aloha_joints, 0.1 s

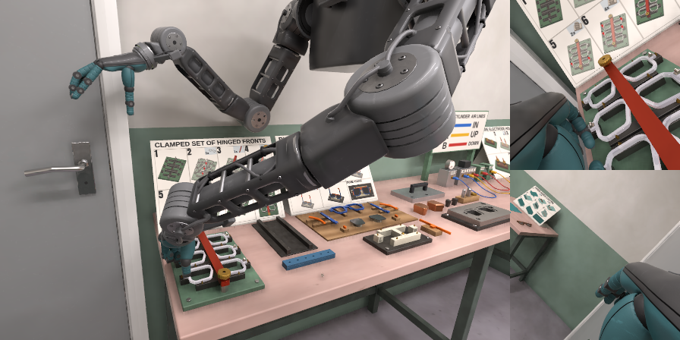R joints 18 12 -14 114 11 -72 4, 603 -164 389, 34 2 -94, 91 25 33, 96, tips 15 -12 123, 21 106 124, 4 106 125, -13 107 122. L joints 43 23 -84 63 94 -35 -65, 470 32 34, 1 -2 -100, -10 100 -2, 8, tips 18 -31 106, 18 -63 108, 6 -43 74, -10 -41 66. Torso joints 566. Base. Camera 537 586 422, -38 -88 -27, -92 39 3
[0.748, 0.397, -1.460, 1.104, 1.639, -0.611, -1.134, 0.08, 0.018, -0.031, 0.106, 0.018, -0.063, 0.108, 0.006, -0.043, 0.074, -0.010, -0.041, 0.066, 0.321, 0.216, -0.240, 1.990, 0.189, -1.257, 0.076, 1.00, 0.015, -0.012, 0.123, 0.021, 0.106, 0.124, 0.004, 0.106, 0.125, -0.013, 0.107, 0.122, 0.566, 0.000, 0.000, 0.000]

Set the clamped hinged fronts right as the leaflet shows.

[0.740, 0.391, -1.456, 1.092, 1.643, -0.608, -1.147, 0.09, 0.018, -0.030, 0.107, 0.018, -0.064, 0.108, 0.006, -0.043, 0.074, -0.010, -0.041, 0.065, 0.320, 0.216, -0.240, 1.990, 0.190, -1.257, 0.075, 1.00, 0.015, -0.012, 0.123, 0.021, 0.106, 0.124, 0.004, 0.106, 0.125, -0.013, 0.107, 0.122, 0.566, 0.000, 0.000, 0.000]
